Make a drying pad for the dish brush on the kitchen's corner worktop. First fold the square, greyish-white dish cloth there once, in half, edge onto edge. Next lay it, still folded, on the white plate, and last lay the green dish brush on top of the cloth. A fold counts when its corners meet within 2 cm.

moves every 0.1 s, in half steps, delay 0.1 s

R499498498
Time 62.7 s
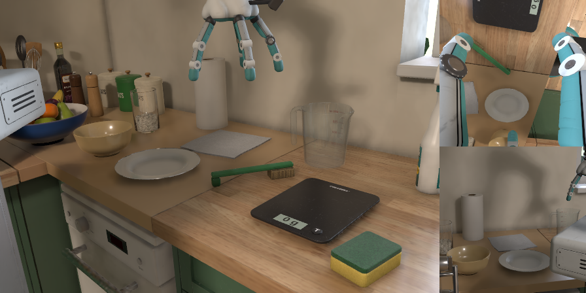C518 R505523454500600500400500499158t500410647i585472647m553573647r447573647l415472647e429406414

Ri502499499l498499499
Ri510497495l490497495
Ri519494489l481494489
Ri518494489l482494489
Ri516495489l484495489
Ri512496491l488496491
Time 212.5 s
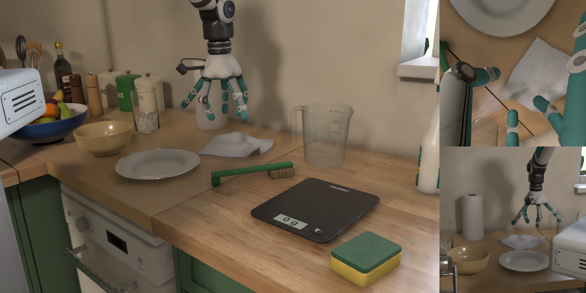C518 R499559512500600500570500571073t500456647i606466635m528538649r474535648l400467639e445435450

Ri482506512m511515500r492512500l519506509
Ri482506510m510514499r492512499l519506508
Ri486505507m509513497r493510498l519506507
Ri490503504m507510497l518506505
Ri491503503l513504503
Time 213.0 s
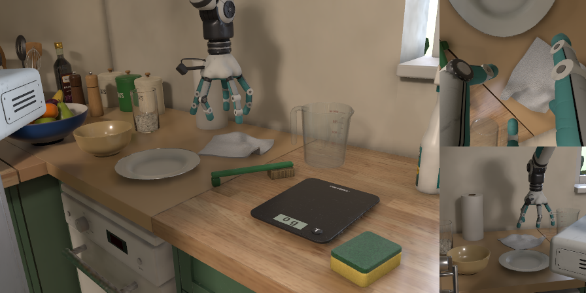C518 R499559512500600500570500571103t500455647i582473650m542558648r464550647l427476650e445435450

Ri492503502r499501500l510503501
Ri492503502l507502500
Ri492503501l506502499
R497498500i492502501l506502499
R501506509500496500500i492502501l505502499
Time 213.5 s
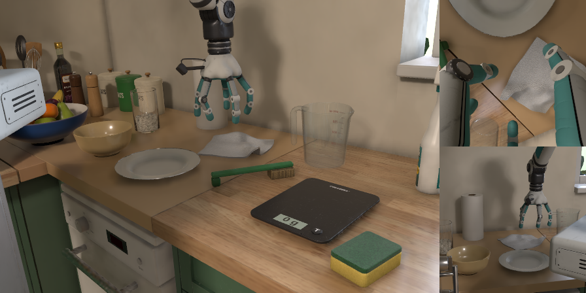C518 R499559512500600500570500571106t500455647i570478652m544561647r463551647l440480651e445435450

R506514523500490500500i492502500l506502498
R516526543500482500500i493502500l506502498
R522536558500476500500i494502499l506502498
R526546567500472500500i494502499l506502498
R527548572502470499500i494502499
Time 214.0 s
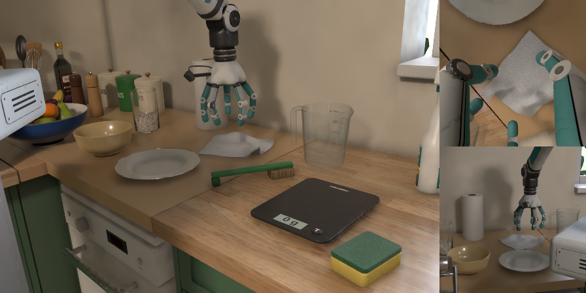C518 R503567525500600499557501582107t500455647i559481652m544561647r463551647l449483648e449450459

R522550563502474499500i493502499
R516550547502480499500i494502498
R509548530502488499500i494502498
R504544517503494500500i494502498
R502538506502496499500i494502498
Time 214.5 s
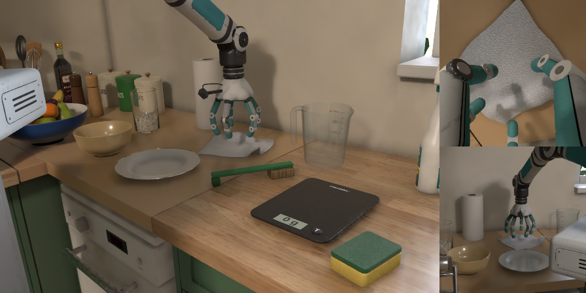C518 R508581537500600499542501591107t500455647i549484650m544561647r463551647l451484647e452472465

R500532500502498499500i494502497
R497526500i495502498
R498522497
R498512497
hold
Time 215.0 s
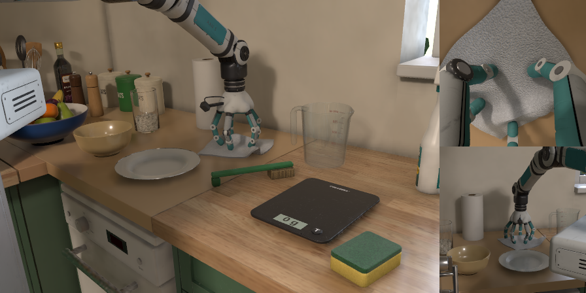C518 R508588537500600500542500591106t500455647i543486647m544561647r463551647l451484647e452477466

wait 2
Rt500488500i513496500m502503501r493509500l487496500
Rt500476500i519494501m503504501l481494500
Ri519494501m503504501r494509500
Ri518494499m504505500r495507500l486495499
Rm504506499r496506500
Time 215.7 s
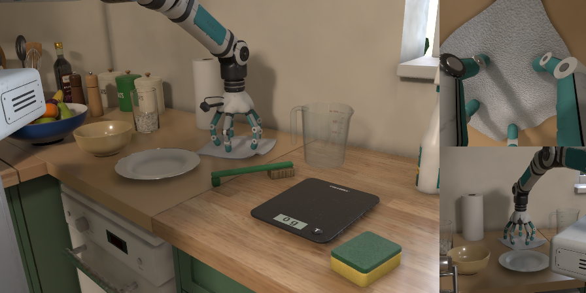C518 R508588537500600500542500591132t500433647i556482648m547565648r456560647l437479647e452477466

Rm504506499r496506500
Rm504506498r496505499
Rm504506498
R499500498
hold
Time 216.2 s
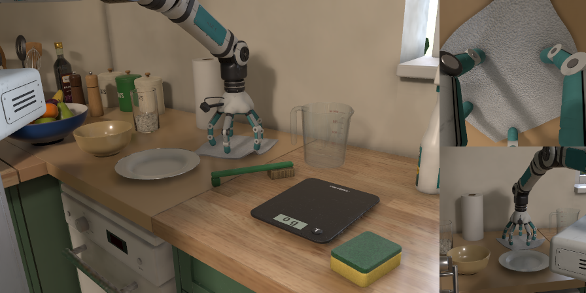C518 R508588537500600500542500591145t500431647i566478647m553573646r452566647l431477646e452477466

hold
Rr499501500
R499496498
R499484498
R498468497
R497450495
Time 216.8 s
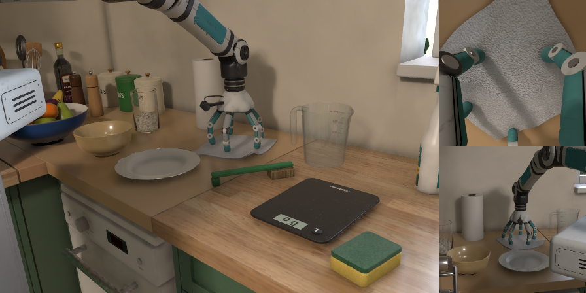C518 R508585537500600500542500591147t500431646i568478646m554575645r451568646l430477646e452475466

R494438492500504500500
R487434478500510500500
R477436460500518500500
R464446440500526500500
R456458428500532500500
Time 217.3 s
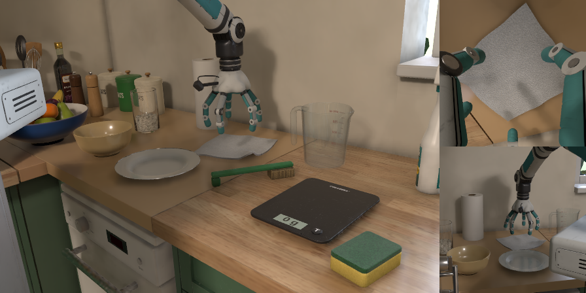C518 R504570529500600501553499585148t500431646i568478646m554575645r451568646l430477646e449454461

R454466425498532501500
R458470431498530501500
R469478446498524501500
R480486465498516501500
R490492483
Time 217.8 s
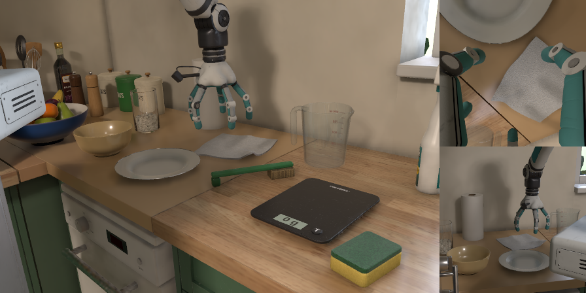C518 R495563514500600500572500570148t500431646i568478646m554575645r451568646l430477646e444436452

hold
R499498498500500500500
hold
Rt500510500i506498501m497496501r505494501l495499501
Rt500530500m492488505r512483504
Rt500527501i506498501m488483506r512483503l495499501
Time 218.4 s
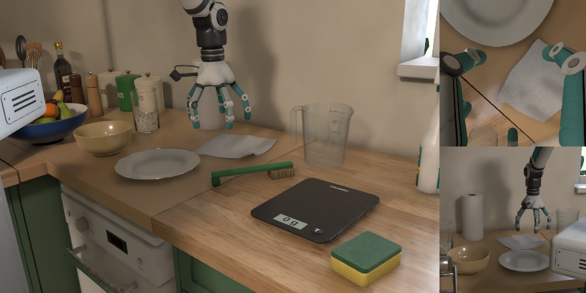C518 R494563513500600500572500569132t500442647i573476647m551571647r455562648l426476647e444436452

Rt500524500i506498500m488483505r512483502l494498500
Rt500519498i507498499m488483503r512484500l494498500
Rt500513499i507498499m488483502r512484499l493498499
Rt500506500i507498499m488483501r511485499l493498499
Ri506498499m488483499r510487498l493498498
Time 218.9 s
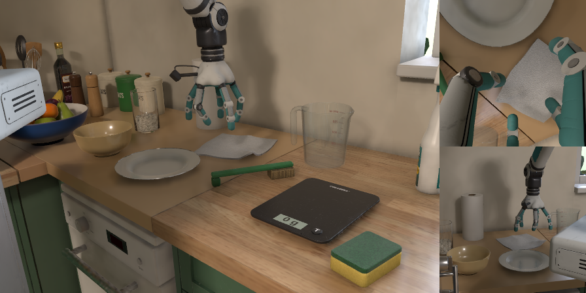C518 R494563513500600500572500569070t500472646i582473646m533545653r473537649l417473647e444436452

Ri506498499m488483497r509488498l494498498
Ri505499499m488484497r508489498
Ri503499499m491487496
Rm494492496
hold
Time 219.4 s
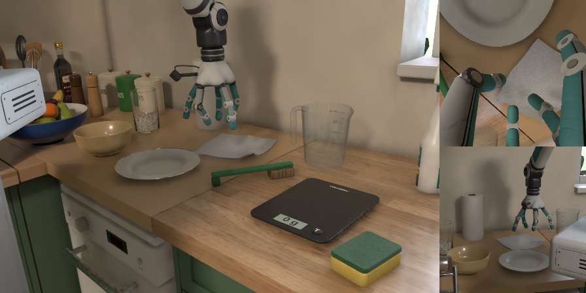C518 R494563513500600500572500569041t500471647i589471645m517523648r484523647l411471645e444436452

R499500496r501499500
R507506493505492497500
R516512488511484492500
R524518483516478488500
R531524478518474487500
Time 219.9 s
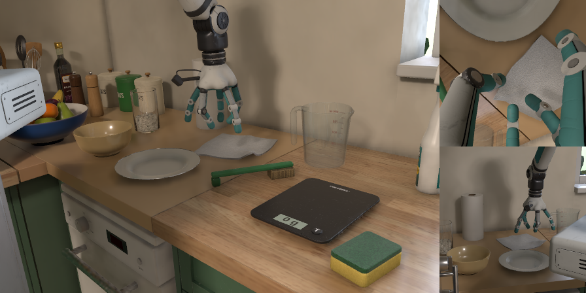C518 R498566511505600507565492576039t500471647i589471645m516522646r485522647l411471645e445435450

R533528477520472486500
R534528478522472487500
R532530482521474488500
R530532484518476487500
R525536490514482488500
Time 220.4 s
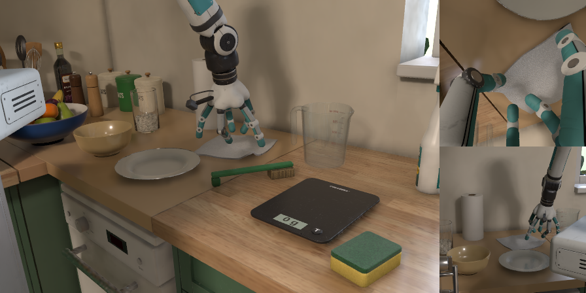C518 R507575507511596527542471586039t500471647i589471645m516522646r485522647l411471645e451437446

R519538499509488491500
R512540506
R506536513502498499500
R504528512
R503520510
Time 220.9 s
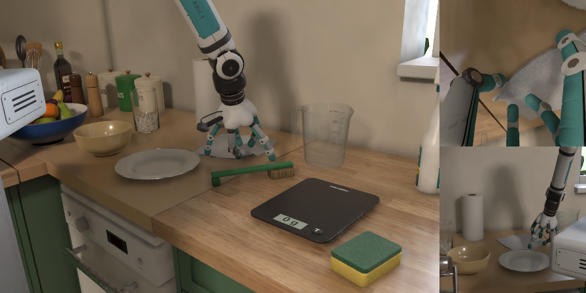C518 R511585510513594531536466587039t500471647i589471645m516522646r485522647l411471645e456445448

R502510506
R498502501
hold
Rt500500499
hold
R500498497500494500500
R504498495500488500500
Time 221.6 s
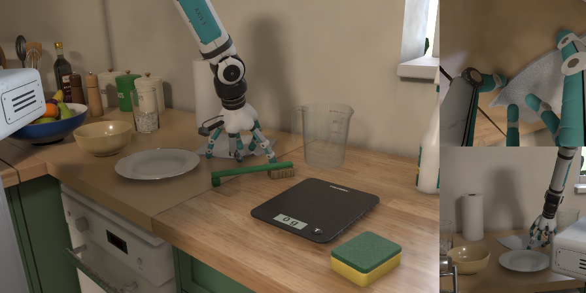C518 R511587511513594531536466587039t500472646i589471645m516522646r485522647l411471645e456447449

R509498491502482499500t500500501
R510498490502476499500
R510498493500478500500
R507498500500486500500t500499501
R502496503500494500500t500498501
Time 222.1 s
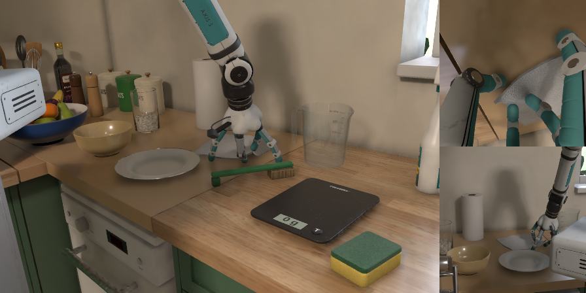C518 R514587509508594533520466592038t500473646i589471645m516522646r485522647l411471645e459449447

R498498501t500497500
Rt500497500
R499498498t500497500
Rt500502501
Rt500511503
hold
